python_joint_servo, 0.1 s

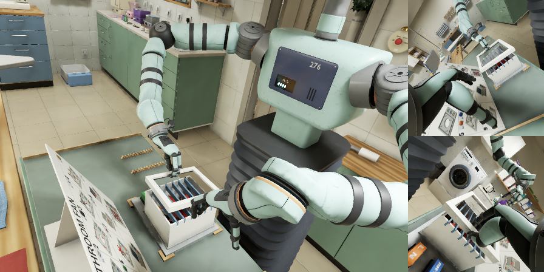R joints 70 62 -103 100 -20 26 66, 401 -131 998, 7 29 -96, 3 96 29, 8, tips 14 30 103, 17 51 105, 3 50 104. L joints 59 49 -51 81 125 -82 -27, 506 152 1105, 0 0 -100, -9 100 0, 81, tips 13 10 103, 18 -89 104, 3 -90 105. Torso joints 416. Base. Camera 797 367 1512, -62 -60 -51, -75 65 14
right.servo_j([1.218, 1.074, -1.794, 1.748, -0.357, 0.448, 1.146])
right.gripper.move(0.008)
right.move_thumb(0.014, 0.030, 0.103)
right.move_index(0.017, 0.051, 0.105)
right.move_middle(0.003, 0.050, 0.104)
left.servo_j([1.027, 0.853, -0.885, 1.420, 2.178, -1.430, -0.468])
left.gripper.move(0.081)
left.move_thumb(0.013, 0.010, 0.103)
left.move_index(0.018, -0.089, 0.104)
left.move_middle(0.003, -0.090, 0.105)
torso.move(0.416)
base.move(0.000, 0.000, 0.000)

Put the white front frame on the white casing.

right.servo_j([1.205, 1.068, -1.786, 1.734, -0.360, 0.461, 1.130])
right.gripper.move(0.000)
right.move_thumb(0.017, 0.060, 0.087)
right.move_index(0.017, 0.026, 0.092)
right.move_middle(0.004, 0.040, 0.098)
